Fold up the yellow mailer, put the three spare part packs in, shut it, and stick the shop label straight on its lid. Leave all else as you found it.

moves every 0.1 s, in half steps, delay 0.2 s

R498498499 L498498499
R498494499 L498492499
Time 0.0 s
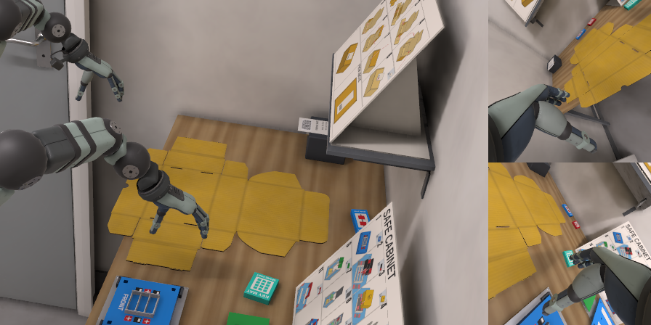C533 R489726525501600500599499517081t513490603i518589604m503590605r489590602e427653468 L432712631500600500402500483081t513510603i518411604m503411605r489410602e392641573

R498480499e502484501 L498480499e502482501
R497462498e502466501 L497464498e503466499
R497452498e500458500 L497454498e503458499
R497454498e502460501 L497454498e500460500
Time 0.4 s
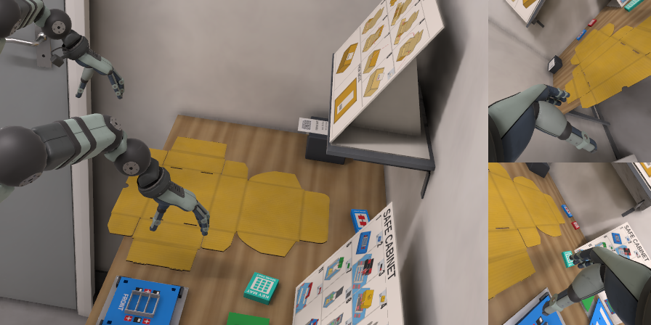C533 R489721525501600500599499517081t513490603i518589604m503590605r489590602e427649468 L432708632500600500402500483081t513510603i518411604m503411605r489410602e392637572

R499460497e503462502 L498460499e503460502
R499476497e506472502 L498476499e508470503
R498492499
hold
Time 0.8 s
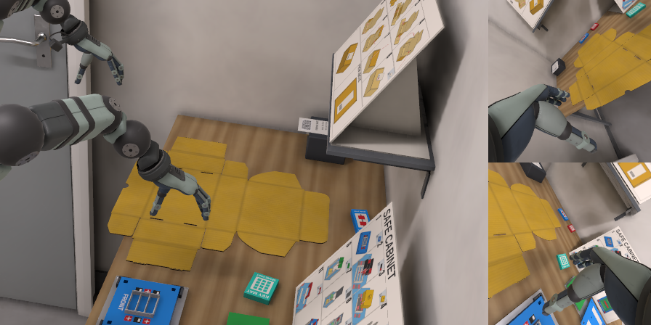C533 R489713525501600500599499517081t513490603i518589604m503590605r489590602e427641468 L432700631500600500402500483081t513510603i518411604m503411605r489410602e392629572

hold
L498496499
hold
R506512494497500501500
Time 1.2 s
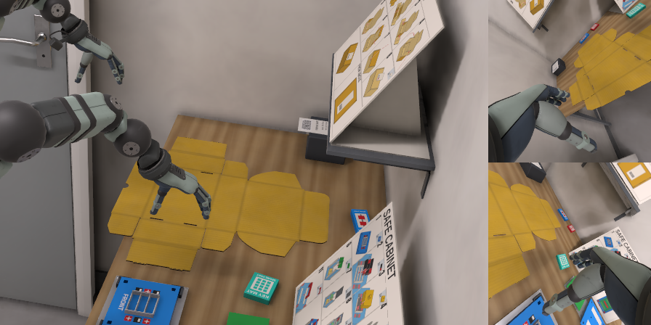C533 R489713525500600500599500517081t513490603i518589604m503590605r489590602e427641468 L432700632500600500402500483081t513510603i518411604m503411605r489410602e392629573

R523542484493500503500
R534566477490500505500
R540572476487500506500
R538570475487500506500
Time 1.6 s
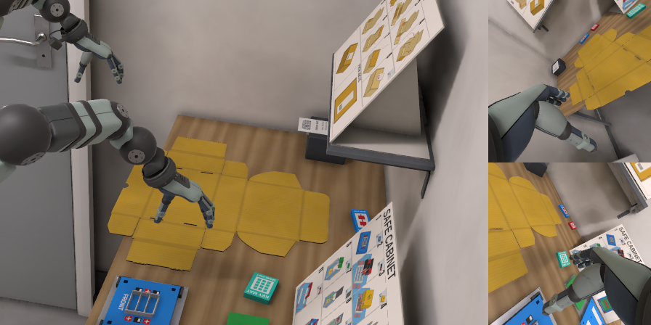C533 R495724521498600494599503517081t513490603i518589604m503590605r489590602e431645471 L432700632500600500402500483081t513510603i518411604m503411605r489410602e392629573

R536570474487500506500
R529556478491500503500
R515528488494500501500
hold
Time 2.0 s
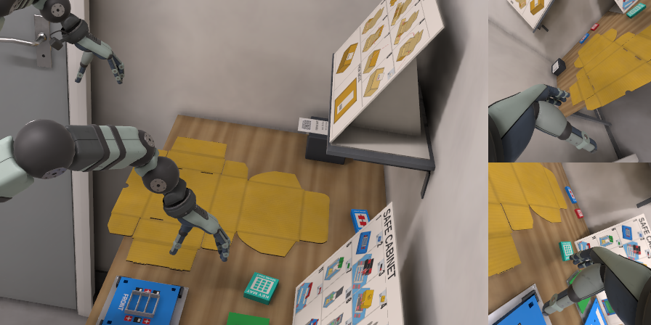C533 R502737516494599485598509516081t513490603i518589604m503590605r489590602e437654476 L432700632500600500402500483081t513510603i518411604m503411605r489410602e392629573

hold
hold
hold
R497498498
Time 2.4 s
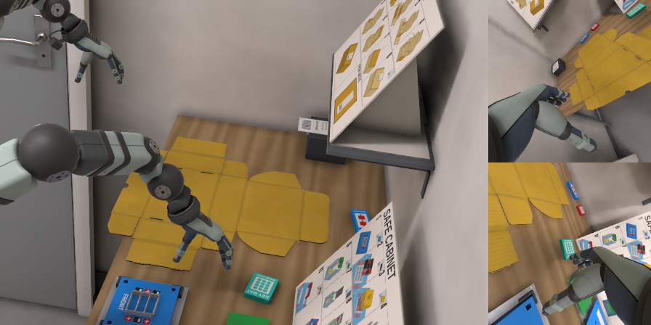C533 R502737516494599485598509516081t513490603i518589604m503590605r489590602e438654477 L432700632500600500402500483081t513510603i518411604m503411605r489410602e392629573

hold
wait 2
L500500500
L506508502501500503500
L511520505503500507500e509506508
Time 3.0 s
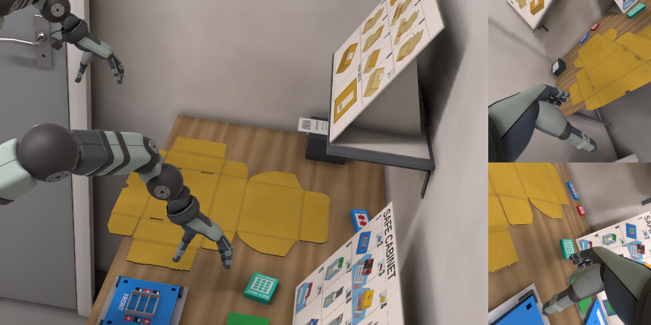C533 R502737516494599485598509516081t513490603i518589604m503590605r489590602e438654477 L432700632500600500402500483081t513510603i518411604m503411605r489410602e392629573

L521534509506502509500e508506513
L527542510507504512500e513508516
L534552510508504513500e520512520
L544560510510504514500e523516523
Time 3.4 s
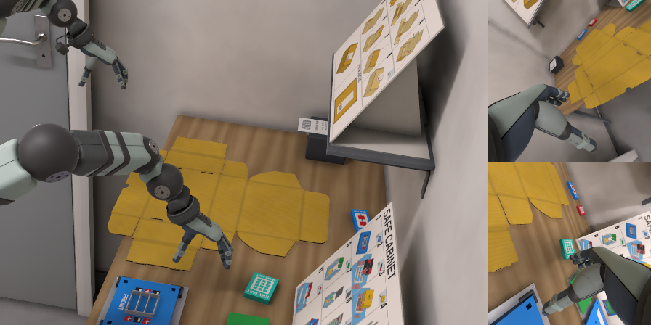C533 R502737516494599485598509516081t513490603i518589604m503590605r489590602e438654477 L436706633494600503401495483081t513510603i518411604m503411605r489410602e394630575

L552564505513504513500e525518524
L558566500514506512500e527520525
L560564492513506509500e527522528
L566560483513506506500e526524526
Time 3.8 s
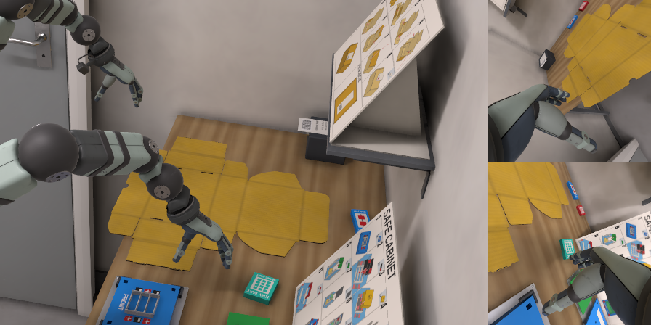C533 R502737516494599485598509516081t513490603i518589604m503590605r489590602e438654477 L446719636484598511402486486081t513510603i518411604m503411605r489410602e399633581

L569554476515504503500e526526526
L569548468514504500500e524526525
L567538463511502498500e523526527
L563528462509500497500e521526526
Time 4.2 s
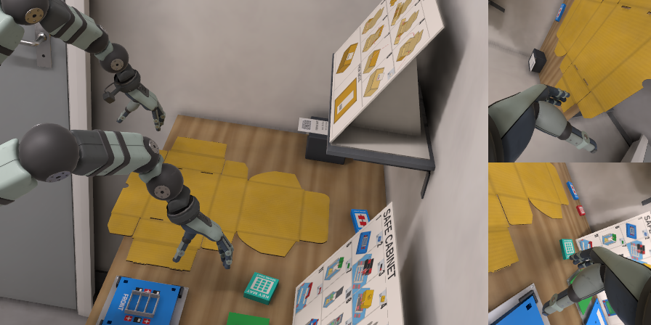C533 R502737516494599485598509516081t513490603i518589604m503590605r489590602e437654477 L462732632481596521402483488081t513510603i518411604m503411605r489410602e404638587

L557518461509498494500e519524522
L548510460509496494500e517524518
L540502464506496494500e515522517
L532498469504496493500e513518516
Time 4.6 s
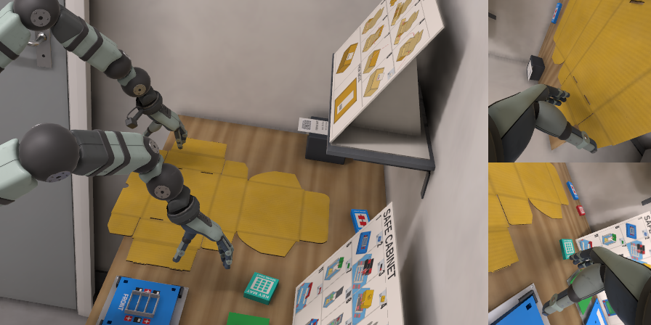C533 R502737516494599485598509516081t513490603i518589604m503590605r489590602e437654477 L477739623483595527402487486081t513510603i518411604m503411605r489410602e408643592

L524496475503494495500e510516514
L516494479502494497500e510516511
L510494485e507512507
L505494492499498497500
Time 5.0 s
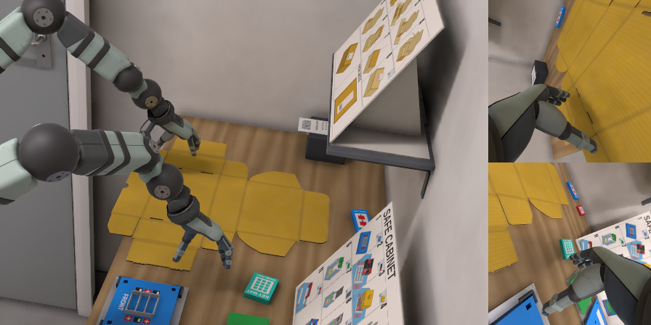C533 R502737516494599485598509516081t513490603i518589604m503590605r489590602e437654477 L483738618485595529402491481081t513510603i518411604m503411605r489410602e409646595

L501498496
hold
R498498499
hold
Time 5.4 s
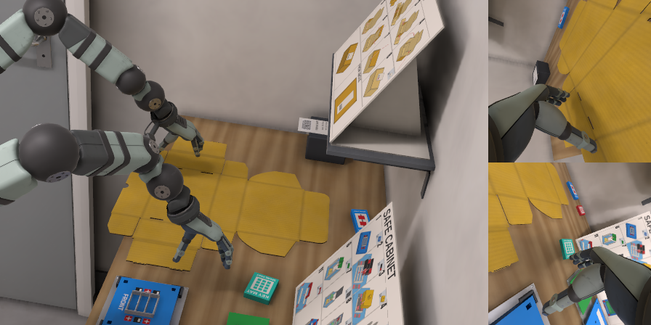C533 R502737516494599485598509516081t513490603i518589604m503590605r489590602e437654477 L484738617486595528402492480081t513510603i518411604m503411605r489410602e409646595

hold
hold
hold
L496496499
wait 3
B500502499
B499509495
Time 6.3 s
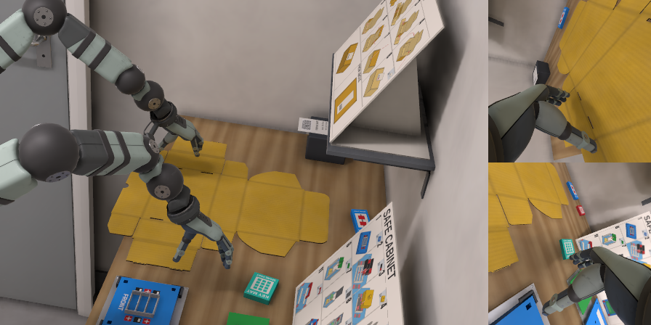C533 R502737516494599485598509516081t513490603i518589604m503590605r489590602e437654477 L484738617486595528402492480081t513510603i518411604m503411605r489410602e409646595

B498519489
L496500502500500500500 B497530484
B497540479
B496547474
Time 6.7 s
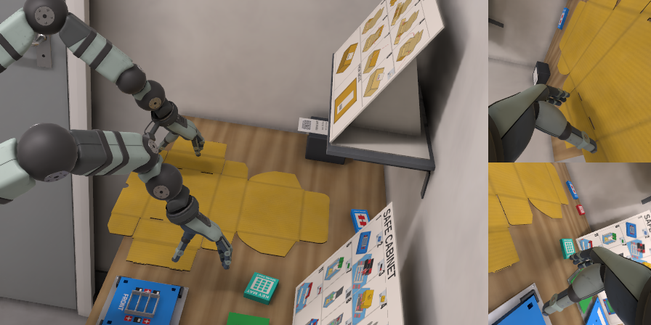C533 R500737518493599486599509513081t513490603i518589604m503590605r489590602e434654482 L485737619487595529402492483081t513510603i518411604m503411605r489410602e409646601

B496553470
B496559468
B496563466
B496563466
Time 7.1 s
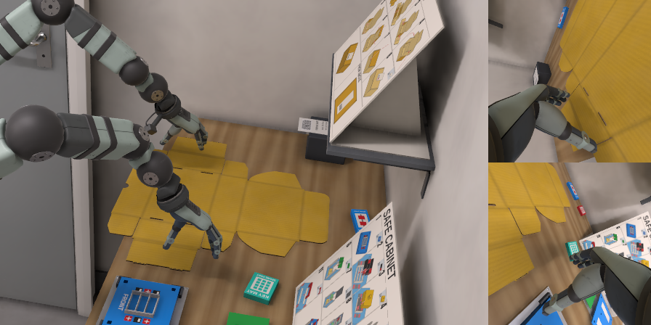C533 R495737527492599486599509506081t513490603i518589604m503590605r489590602e425654497 L487738628489595530401492491081t513510603i518411604m503411605r489410602e411646617

B496562466
B496558468
B496554470
B496549473
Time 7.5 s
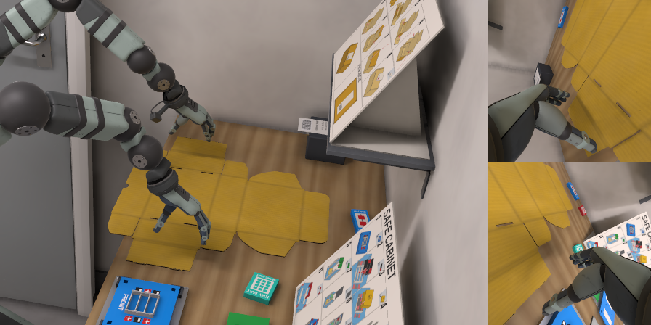C533 R488737540491599486599509494081t513490603i518589604m503590605r489590602e417654515 L492738642493595531400492502081t513510603i518411604m503411605r489410602e415646637

B496540478
B497532483
B498522488
B499511494
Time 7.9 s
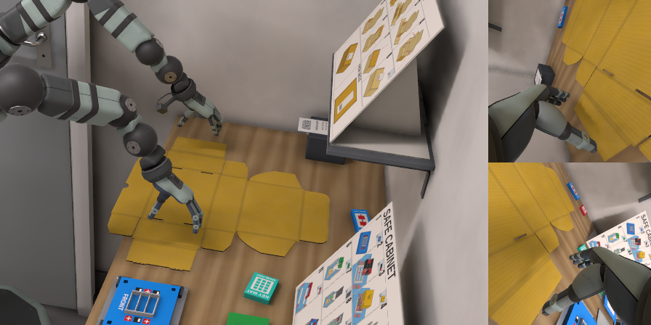C533 R485737548490599487599509487081t513490603i518589604m503590605r489590602e412654528 L496738650495595531401492509081t513510603i518411604m503411605r489410602e419646650

hold
hold
hold
L498498503
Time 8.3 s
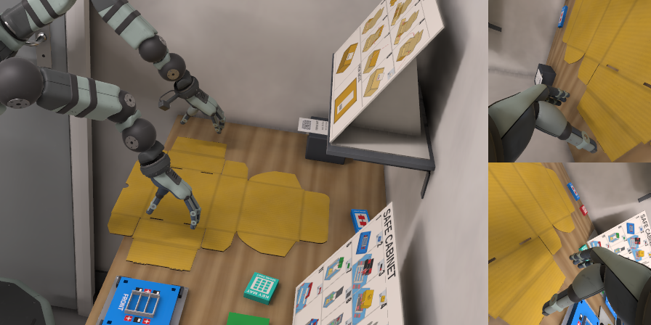C533 R485737549490599487599509486081t513490603i518589604m503590605r489590602e411654530 L497738650495595532401492510081t513510603i518411604m503411605r489410602e419646651

hold
hold
hold
R502502497 L502500497
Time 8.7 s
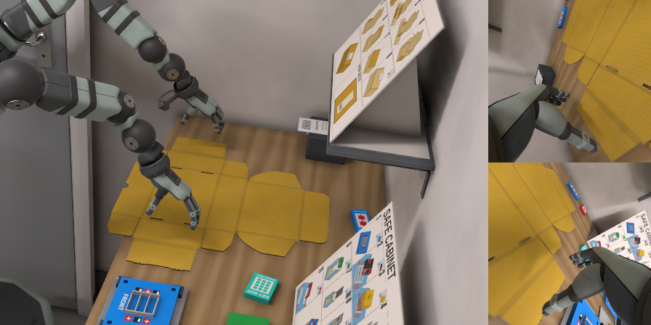C533 R485737549490599487599509486081t513490603i518589604m503590605r489590602e411654531 L497738651495595531401492510081t513510603i518411604m503411605r489410602e419646652

R522518493 L528514494
R540540490 L550532492
R537560491500502500500 L548556493
R520568494 L528568497
